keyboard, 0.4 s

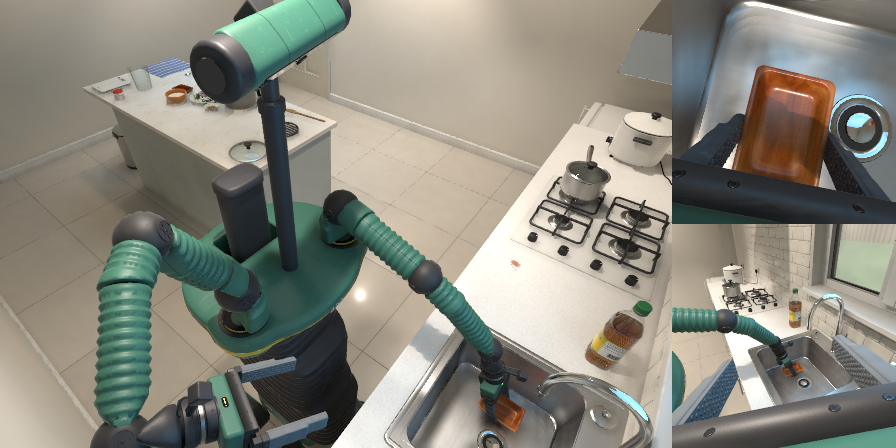R -53 637 289, 86 32 41, 48 -19 -86, 110. L 524 1274 528, 29 93 -24, -64 0 -77, 88. Base. Camera 2054, 0 68 74, 100 0 0

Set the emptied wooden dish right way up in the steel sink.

L> f17 x13
